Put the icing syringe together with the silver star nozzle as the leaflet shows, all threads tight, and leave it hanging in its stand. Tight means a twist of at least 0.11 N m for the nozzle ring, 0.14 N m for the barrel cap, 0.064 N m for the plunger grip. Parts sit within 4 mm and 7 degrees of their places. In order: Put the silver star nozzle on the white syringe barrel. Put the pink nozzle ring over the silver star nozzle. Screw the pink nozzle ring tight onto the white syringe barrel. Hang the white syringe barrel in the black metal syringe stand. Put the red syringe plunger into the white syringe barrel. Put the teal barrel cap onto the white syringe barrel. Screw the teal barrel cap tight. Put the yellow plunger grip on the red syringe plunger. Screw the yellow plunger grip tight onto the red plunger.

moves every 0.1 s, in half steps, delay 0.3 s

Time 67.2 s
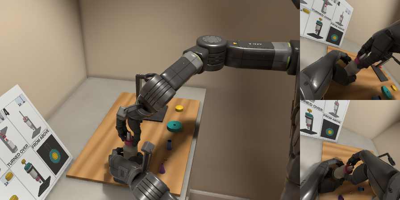C530 R485643449499600500438500579025t515525624i524566625m506563625r490543556l478542551e549592493 L485655447519533592598502480038t515480624i524427625m507427625r490457556l478458551e559666354

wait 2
Rt503514497i499493498m500496499
Rt501505499i500498499m500499499
Rt500499500i500501500m500501500
Rt500499500i500501500m500501500
Rt500499500i500502500m500502500
Rt501499500i500503500m500503500
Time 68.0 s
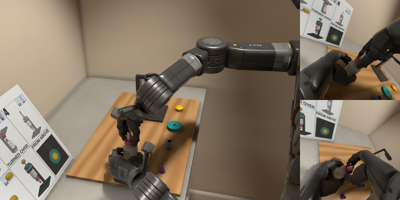C530 R485643450499600500443499582027t514523624i524566625m506564625r490543556l478542551e548592491 L485655447519533592598502480038t515480624i524427625m507427625r490457556l478458551e559666354

Rt501495500i500506500m500508500r500499501l500499501
Rt501493500i500508500m500510500r500500503
Rt500495500r500499504l500498505
Rt500499500r500498507l500499504
R504498501l501498504
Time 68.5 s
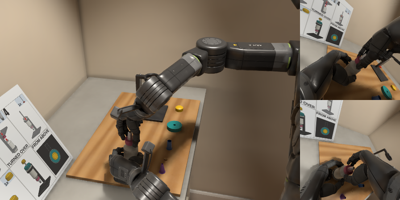C530 R484643450499600500443499582039t515518624i524573625m506572625r490542557l478541552e548592491 L486655447519533592598502479038t515480624i524427625m507427625r490457556l478458551e560666354

Rr500499504l501499503
Rt500501500r500500502
Rr500500502l500500502
hold
R502498501l500500501
R502498501500492500500l500500501
